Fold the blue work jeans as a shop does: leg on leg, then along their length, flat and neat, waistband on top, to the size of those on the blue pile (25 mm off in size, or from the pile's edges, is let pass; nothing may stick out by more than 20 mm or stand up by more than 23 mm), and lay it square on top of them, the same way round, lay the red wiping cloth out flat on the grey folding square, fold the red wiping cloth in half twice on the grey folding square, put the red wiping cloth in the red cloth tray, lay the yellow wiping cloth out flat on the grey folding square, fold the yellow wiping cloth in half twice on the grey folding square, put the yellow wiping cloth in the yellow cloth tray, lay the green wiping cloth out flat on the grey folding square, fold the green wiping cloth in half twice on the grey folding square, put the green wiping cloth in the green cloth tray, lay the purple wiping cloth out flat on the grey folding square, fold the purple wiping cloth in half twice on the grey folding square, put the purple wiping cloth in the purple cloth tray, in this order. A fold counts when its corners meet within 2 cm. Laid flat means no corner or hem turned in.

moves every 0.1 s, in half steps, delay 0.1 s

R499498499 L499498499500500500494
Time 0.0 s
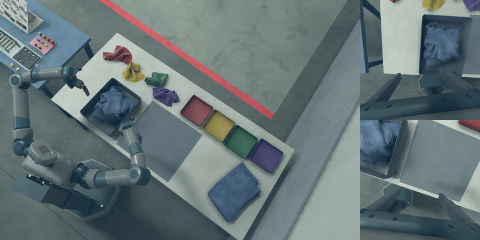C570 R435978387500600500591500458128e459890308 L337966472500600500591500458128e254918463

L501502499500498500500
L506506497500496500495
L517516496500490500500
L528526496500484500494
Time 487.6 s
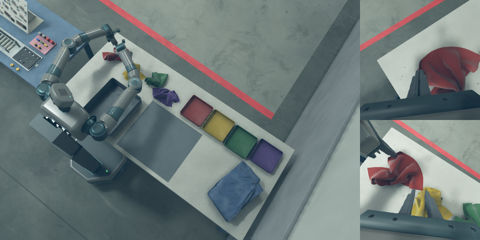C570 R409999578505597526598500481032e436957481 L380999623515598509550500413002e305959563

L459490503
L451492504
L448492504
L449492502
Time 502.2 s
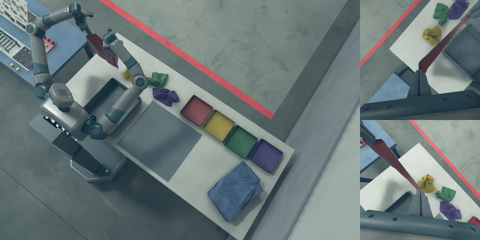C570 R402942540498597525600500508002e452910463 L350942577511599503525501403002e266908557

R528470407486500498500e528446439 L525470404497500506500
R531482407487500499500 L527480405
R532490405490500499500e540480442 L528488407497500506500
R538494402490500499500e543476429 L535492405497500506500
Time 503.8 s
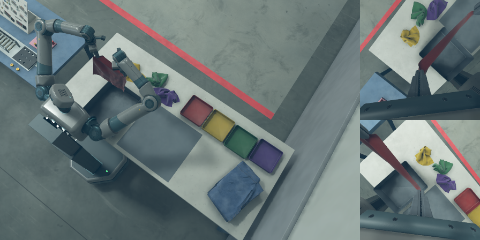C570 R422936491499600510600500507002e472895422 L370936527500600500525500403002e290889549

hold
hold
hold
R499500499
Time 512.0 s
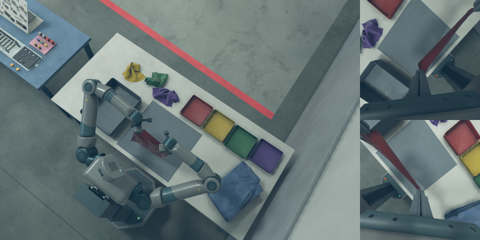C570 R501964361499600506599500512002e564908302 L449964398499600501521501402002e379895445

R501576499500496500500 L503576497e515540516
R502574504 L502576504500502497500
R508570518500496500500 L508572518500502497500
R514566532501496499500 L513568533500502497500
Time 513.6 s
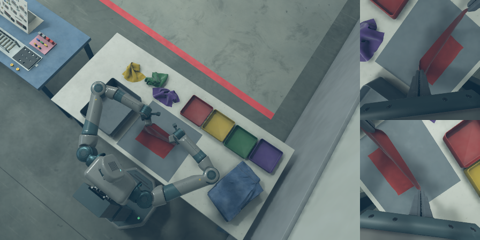C570 R517999391498600508598501519002e567937316 L464999427505600501519500402002e381926456

R531572567506498500500 L527570565503498494500
R530568565 L528568561504500493500
R533564565506498500500 L528568558504500493500
R536562565506498500500 L529564557504500493500
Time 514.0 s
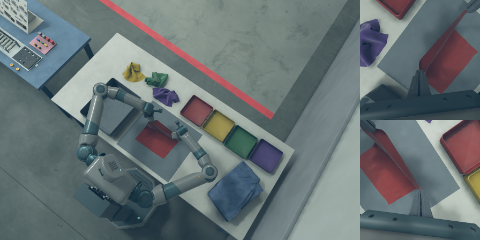C570 R522999402497599510598501520002e565943321 L468999438508600502520500402002e382934457

R537558563506498500500 L529562554503500494500e516544501
R535554562506498500500 L531558552503500494500
R532550557506498500500 L529552551503500494500
R529544554 L528548550503500494500
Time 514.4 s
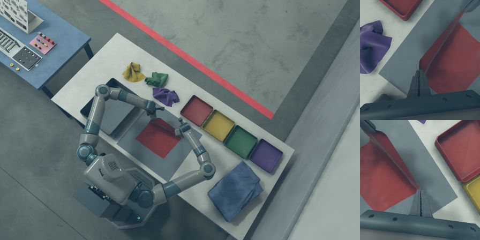C570 R527999412497599512598501521002e563949326 L473999446511599502520500402002e384940457

R529538551 L528540550
R529534551 L529534548501498496500e528524496
R531530550e479518535 L530528547
R529526545501498499500 L527524544501498499500
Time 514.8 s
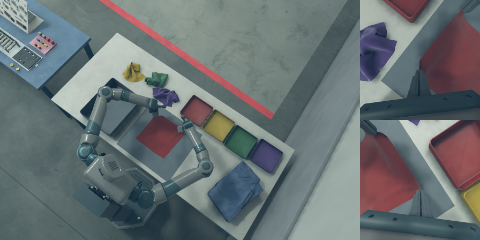C570 R532999420496599513598501522002e560954331 L478999454513599503520500402002e387946457

R524518536 L521516536
R517512526 L515512525
R509508517 L508506515
hold
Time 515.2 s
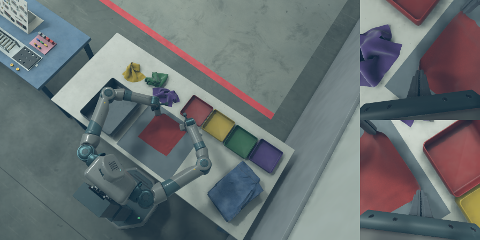C570 R536999426496599513597501522002e557956335 L482999460513599503521500402002e391948456

R501500501501500499500
hold
hold
hold
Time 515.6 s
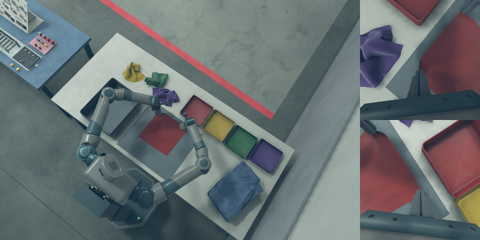C570 R536999427497599514597500522002e557956336 L482999460513599503521500402002e391948456

R500502500 L499502499
R500506500 L499508499
R501512499 L500514500
R501514499500500500514 L499516501500500500506
R503512497500500500506 L500514503
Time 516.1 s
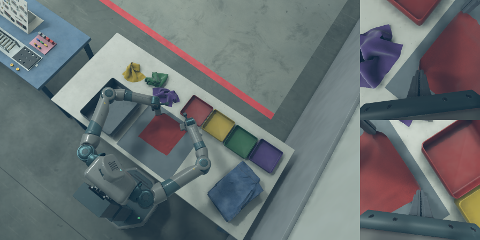C570 R537999427497599514597500522002e557957336 L482999460513599503521500402002e391949456

R503508500500500500506 L500510503500500500515
R503504500 L497504503
R504500501500500500520 L497500503500500500516
R504498501 L496496504
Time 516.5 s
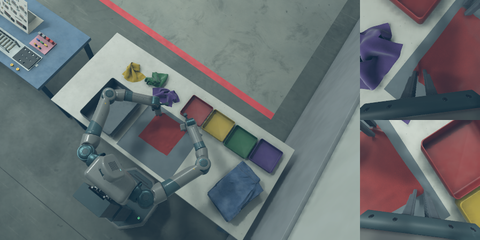C570 R537999427497599514597500522021e557958336 L482999461513599503521500402021e392950456

R506496500500500500513 L496496504500500500513
R503494500 L497494503
R503490500 L497490503
R501476499 L499476501
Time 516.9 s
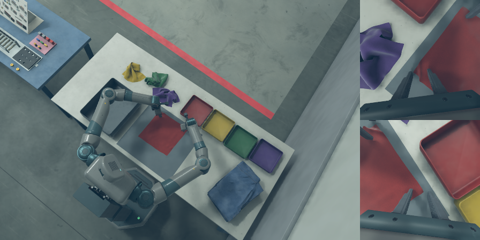C570 R538999427497599513597500522050e556958336 L482999462513599503521500402050e391950456

R498462496499502499500 L500462503500502503500
R497444492496504499500 L501444501500502506500
R495434490493504499500 L500436500499504507500
R497436492493504499500e495460514 L501436499499504507500
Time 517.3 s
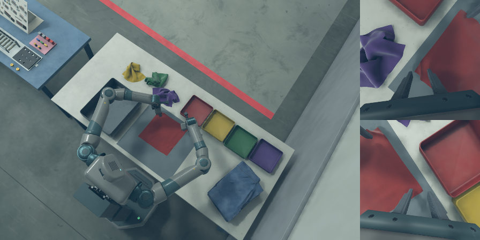C570 R538999427497599513598500522050e557956336 L482999463512599503520500402050e392948456

R495446493493502499500 L498448496e517470496
R497464494 L499464499499502504500
hold
L499490499
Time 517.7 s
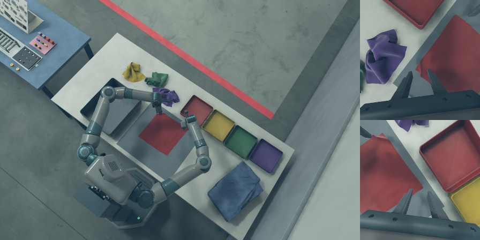C570 R538999426498600509598500520050e557950337 L482999463509600502518500402050e393943455

hold
hold
hold
R497498494500498500503 L494498495500502500503
R492498490500494500497 L491500492501506501497
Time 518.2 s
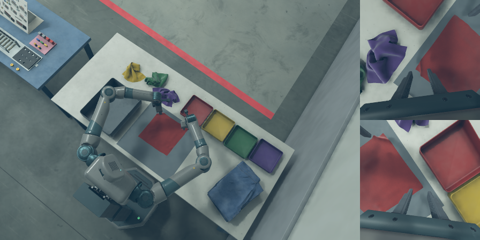C570 R538999426498600509598500520050e557949337 L482999463508600502518500402050e393942455

R486498482499490499500 L484500485501512501500
R479496475499484499500 L479498478501518501500
R473496467499478499500 L470496470500524503500
R470494462499470499497 L464494465500530503496
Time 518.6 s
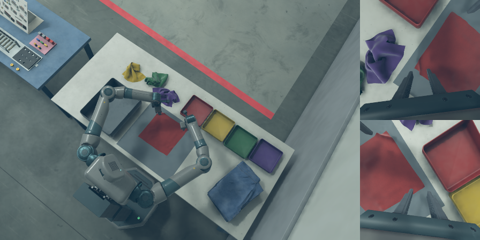C570 R536999424498600508597500524047e557949336 L480999461508600502513501401047e392942456

R465494455497466497507 L460494458500536503500
R461494451497462497500 L455494454502542504500
R455496445497458497500 L452494448502546504500
R453496441494456497496 L449494446500548506497
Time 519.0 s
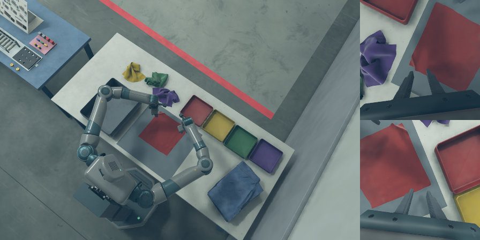C570 R531999418498600507591499540044e559949333 L475999455507600501495501400043e387941456

R452496437494454497500 L451494444500550506507e475492504
R452496437494452497500 L451494441500550506500
R452496437494452497500 L451496441500550506500
R450496439496452499497 L451500441500550506497
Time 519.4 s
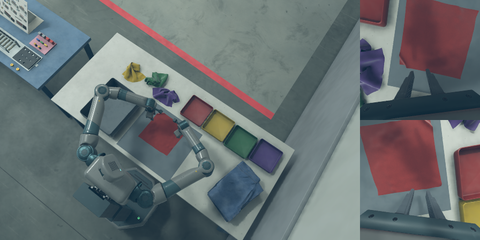C570 R524999409498600504579499561040e561947330 L467999447504600500469502405040e382939457

R453496441496454499500 L454500444500550506500
R455496443496454499500 L455498448500548506500
R458498445497456497500 L458498448502546504500e490492499
R459500447497458497496e504496496 L459500449500544503496
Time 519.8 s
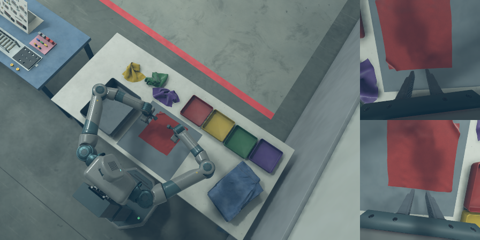C570 R517999400499600502561499579037e562947328 L460999439502600500445501417037e379939458

R459504447499456499500 L462502447500544503500
R459506447497454500500 L464506445499546501500
R456512444499452501500 L462512444499548501500
R455516445499450501497 L461518442500550500497
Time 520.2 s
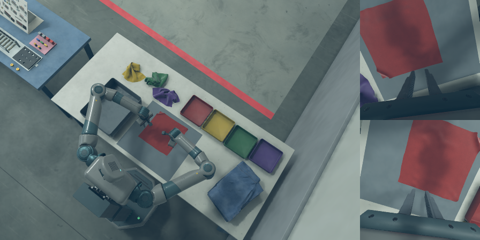C570 R511999392500600501540499592033e563946326 L454999431500600501427501432033e377938458

R455522445500450500500 L459522441500550500507
R457524447500450500500 L459522441500550500500
R458526448500452500500 L462522444500548500500
R462524452500456500496 L465522449500544500496e503510500
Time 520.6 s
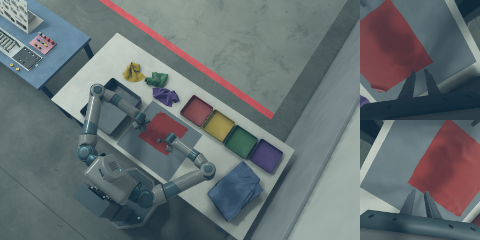C570 R504999384500600500514500599030e563948325 L448999422501600501411501454030e375940458

R466522458500460500500 L471522455500540500500
R470518465500466500500 L474518463500534500500
R477514471499474501500 L480516471499526501500
R483510480499482501500 L486510479499518501500
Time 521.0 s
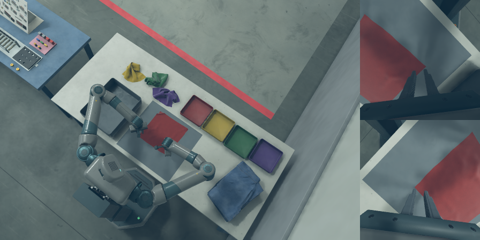C570 R498999377500600501492499600026e563950325 L443999415501600501403501475026e375941458

L492506488
R495502493500494500503 L495502493500504500503
hold
R500498497500500500495 L500498497500500500495
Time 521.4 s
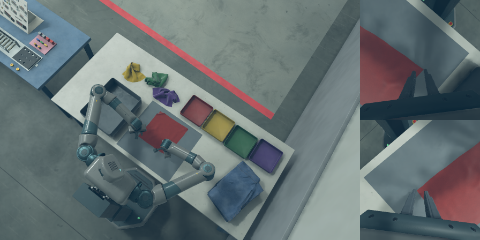C570 R497999375499600500484500599029e563951325 L441999413500600500401500483029e375942458

hold
hold
R499498499 L499498499
hold
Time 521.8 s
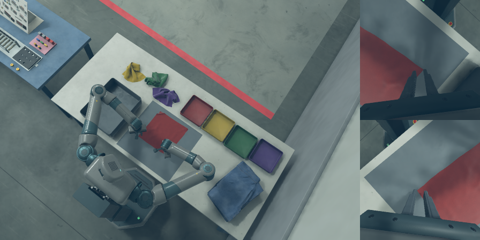C570 R497999375499600500484500599024e563951325 L441999413500600500401500483024e375942458

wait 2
R500506497500498500500 L499506499
R501514496 L499514499
R501524496 L497524500500498500500
R503532494501498499500 L497530500
R501532496 L497530500
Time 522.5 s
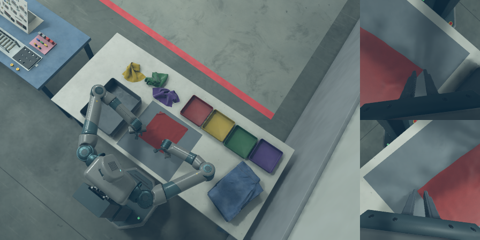C570 R497999375499600500483500599024e563953325 L441999413500600500401500483024e375944458

R501528496500498500500 L497528500
R500522500500498500500 L499522499501498499500
R500518500 L499518499
R500514500 L499514499
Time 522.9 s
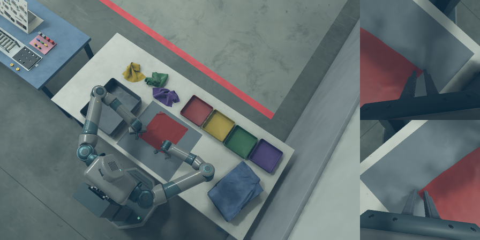C570 R497999374499600500482500598024e563956325 L441999413500600500402500482024e375947458

R500510500500500500494 L500510500500500500494
R500506500
R499502501500500500494 L503502500500500500490
R499502504 L506502500
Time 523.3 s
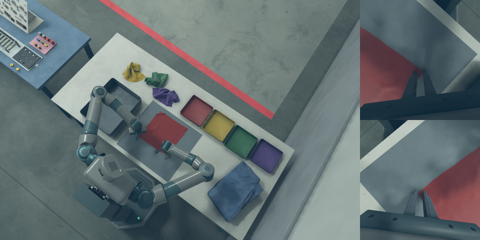C570 R497999375499600500482500598018e563957325 L441999413500600500402500482018e375948458

R498502509500500500497 L508502500500500500496
R496502510 L511502499
R496502510500500500495 L511502499500500500495
R498500509
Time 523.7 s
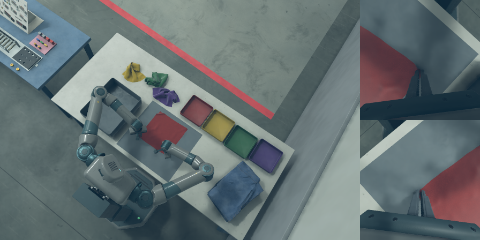C570 R497999376499600500482500598007e562957326 L442999413500600500402500482007e376948458

L506502500
hold
hold
L500502500
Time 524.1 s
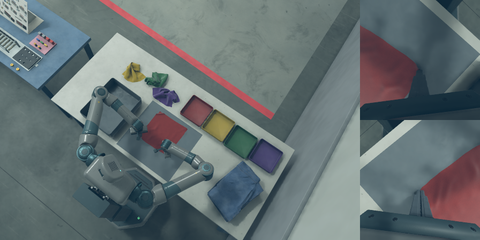C570 R497999377499600500482500598001e562957327 L443999414500600500402500482000e377949458

R500500500
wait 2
L500498500
L500494500500500500510
L500492500
L499488499500500500515
L497488497
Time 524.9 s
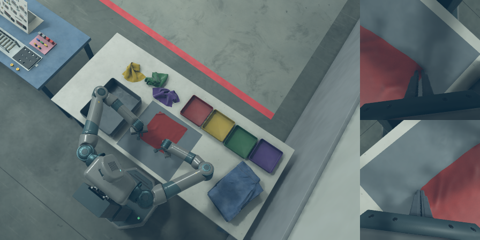C570 R497999377499600500482500598001e562957327 L444999414500600500402500482010e377948458

L496488496500500500512
L497490497
L497490497
hold
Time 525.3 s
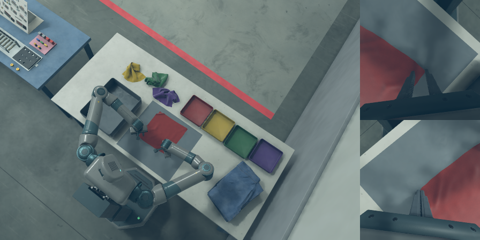C570 R497999377499600500482500598001e562957327 L443999413500600500402500482034e377947458

L499496499
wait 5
L500500500
hold
hold
hold
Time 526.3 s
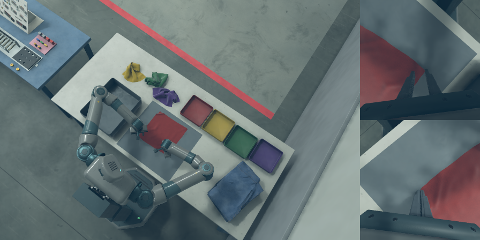C570 R497999377499600500482500598001e562957327 L443999414500600500402500482034e377947458

L501502499
L503506497
L503510497
L501512499
L499512499
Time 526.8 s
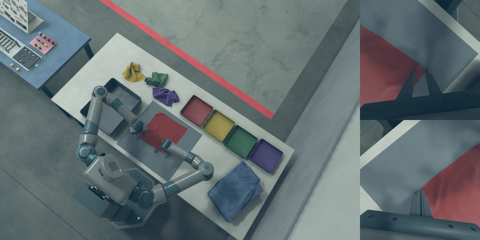C570 R497999377499600500482500598001e562957327 L444999414500600500402500482034e377948458

L499512499500500500493
L500508500
L503504500500500500491
L504504501
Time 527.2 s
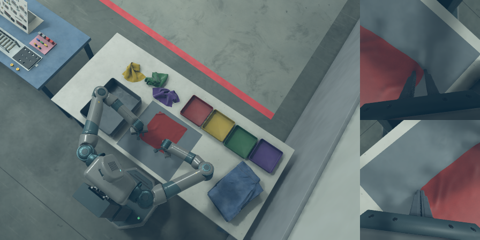C570 R497999377499600500482500598001e562957327 L444999414500600500402500482027e377949458

L506504500500500500493
L507504501
L509504502500500500496
L509504502
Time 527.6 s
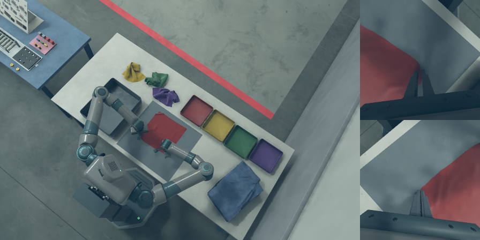C570 R497999377499600500482500598001e562957327 L444999414500600500402500482013e378949458

L507504501500500500495
L506504500
L506506500
hold
